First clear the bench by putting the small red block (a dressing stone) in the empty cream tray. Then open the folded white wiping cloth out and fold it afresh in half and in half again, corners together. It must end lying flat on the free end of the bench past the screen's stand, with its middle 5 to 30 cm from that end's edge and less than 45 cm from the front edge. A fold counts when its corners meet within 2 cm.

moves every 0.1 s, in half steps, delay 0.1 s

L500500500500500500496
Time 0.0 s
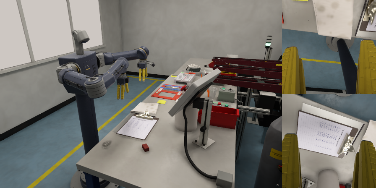C522 R464639581500600500521500598110e436591500 L503632657500600500480500402110e501592741

R487502475 L498506481496492500500
R468504435 L496512452489478500492
R453506406 L495518429487468501500
R448506402 L494518425485466500488
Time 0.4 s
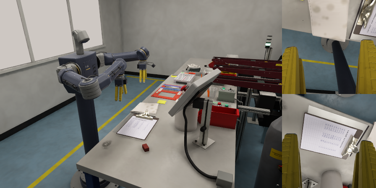C522 R460640572500600500521500598110e429591495 L502634650500600495490495401107e503595738

R449506404 L495518428485466500500
R452504403e382504444 L494518427485468500496e513552447
R450504403 L494520425485468500500e510554443
R450506403 L496520426483466499495e508550444
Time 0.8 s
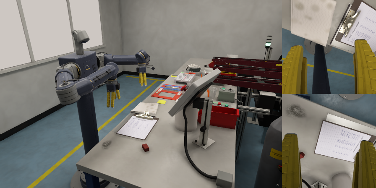C522 R449641551500600501520499598110e404591481 L501638634503599485515485402095e506605727

R450506403 L495518428483466499500e505546445
R452506403 L495518428485468500496e503546444
R452506403498498499500 L495518428485468500500e500544441
R450506403 L494520427486466498495e500538443
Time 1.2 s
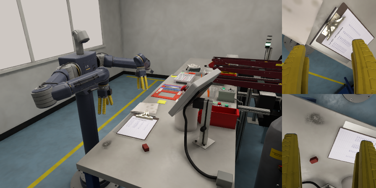C522 R438642530500600501520499598110e376592474 L501642619508597475539474412088e508615714

R462504430 L494520427484466497500e502520448
R484502468 L495518428483468499495e504504453
L497518428484468501500e503498455
L497518424483468503497e502498452
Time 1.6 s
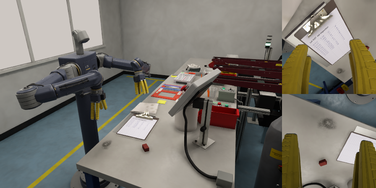C522 R432643518501600501519499598110e358593473 L499646603516593468559465427080e508620703

R498500499 L495520419481470507500e500500452
L498522418480474511497e496514452
L499522414478474514500e491524452
L498522411478476514497e487532450
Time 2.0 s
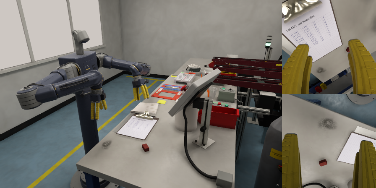C522 R432643518500600500520500598110e358593473 L499650585518590459575461447076e508620691

L498522413478476514500e487530450
L498522413477474516496e485528451
L500522412477474516500e483528451
L500522412478476514497e483524451
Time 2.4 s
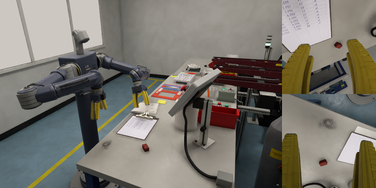C522 R432643518500600500520500598110e359593473 L499655566516585449588464469072e505626680

L499524414476476513500e479530449
L500522412476474515496e477528450
L500522412477474516500e477520448
L500522412478474514497e475522445
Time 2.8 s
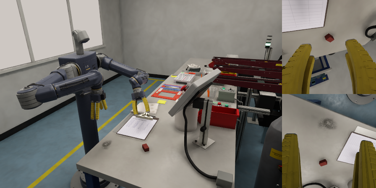C522 R432643518500600500520500598110e359593473 L498660547517578439596472492067e501631668

L498522413478474514500e471522443
L498522413478474514497e468522444
L500522412476474513500e465522442
L500522412476474513496e466512440
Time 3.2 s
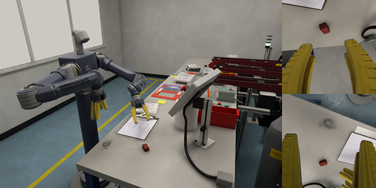C522 R432643518500600500520500598110e359593473 L498665528521570432598484514064e495635655

L501522415478474514500e468498439
L501522415478474514500e466490434
L500516436483482512500e472492450
L500506471491492505500e486498478
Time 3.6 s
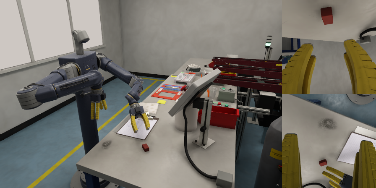C522 R432643518500600500520500598110e359593473 L498670510527562426594498533061e487635641

Le499500497
L502500501
L503500499500500500497
L507524494
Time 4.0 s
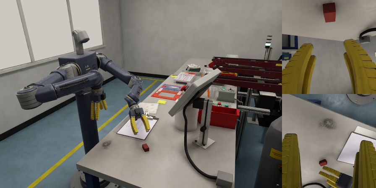C522 R432643518500600500520500598110e359593473 L498670508528560425594500535061e486635639

L513560486500502500495
L517584481
L517584481
L514566478
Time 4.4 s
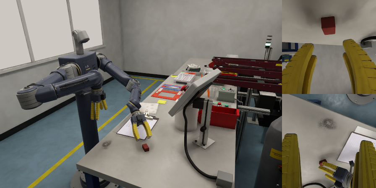C522 R432643518500600500520500598110e359593473 L501683505527561425594501534058e481640636

L513544477
L510528474
L510522474
L506516481
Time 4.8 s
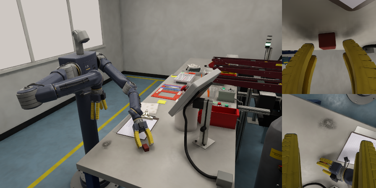C522 R432643518500600500520500598110e359593473 L503692500527560425594501534058e474643629

L503506493
hold
hold
L502500501501500498460
L502500501500502500460
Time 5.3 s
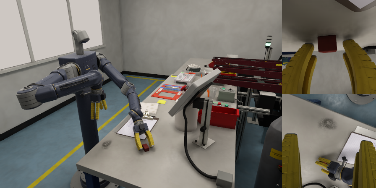C522 R432643518500600500520500598110e359593473 L504693498527560425594500534058e471643626

L500500500500500500460
L500500500500500500460
L498500499500500500460
L500500500500500500467
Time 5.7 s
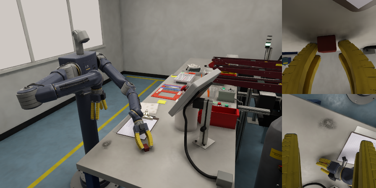C522 R432643518501600500520500598110e359593473 L504693498527560425594500534033e471643626

hold
L500502500
hold
hold
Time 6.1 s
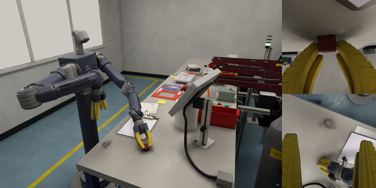C522 R432643518500600500520500598110e359593473 L504693498527560425594500534027e471642626

L495472520
L488442541
L488426551
L489430552
